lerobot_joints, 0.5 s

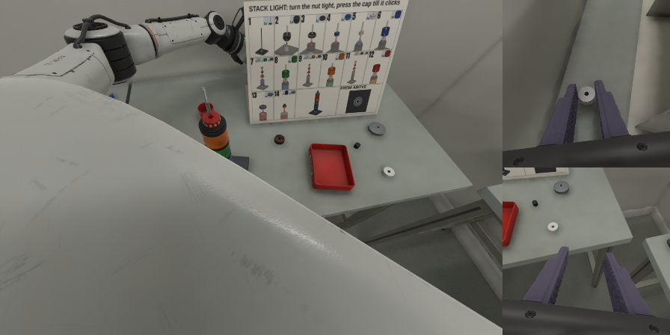R joints 54 94 -53 132 -95 45 -163, 453 -285 164, 60 37 -71, 44 -89 -9, 50. L joints 70 48 -80 51 122 -35 -51, 730 372 38, 69 -38 -62, -48 -88 0, 25. Torso joints 314. Base. Head 35 60. Camera 125 38 466, 41 29 -87, 57 -82 0
{"right_j1.pos": 53.7, "right_j2.pos": 94.1, "right_j3.pos": -52.8, "right_j4.pos": 132.1, "right_j5.pos": -94.9, "right_j6.pos": 44.8, "right_j7.pos": -162.5, "right_grip.pos": 39, "left_j1.pos": 70.0, "left_j2.pos": 48.3, "left_j3.pos": -80.4, "left_j4.pos": 50.6, "left_j5.pos": 121.8, "left_j6.pos": -34.9, "left_j7.pos": -50.6, "left_grip.pos": 20, "t1.pos": 314.1, "forward.pos": 0.0, "left.pos": 0.0, "turn_left.pos": 0.0, "pan.pos": 35.1, "tilt.pos": 60.1}

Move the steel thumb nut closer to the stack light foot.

{"right_j1.pos": 53.8, "right_j2.pos": 86.1, "right_j3.pos": -51.8, "right_j4.pos": 132.1, "right_j5.pos": -103.1, "right_j6.pos": 52.2, "right_j7.pos": -134.0, "right_grip.pos": 39, "left_j1.pos": 69.6, "left_j2.pos": 61.8, "left_j3.pos": -82.2, "left_j4.pos": 66.7, "left_j5.pos": 121.7, "left_j6.pos": -32.7, "left_j7.pos": -47.2, "left_grip.pos": 16, "t1.pos": 315.8, "forward.pos": 0.0, "left.pos": 0.0, "turn_left.pos": 0.0, "pan.pos": 35.0, "tilt.pos": 60.1}
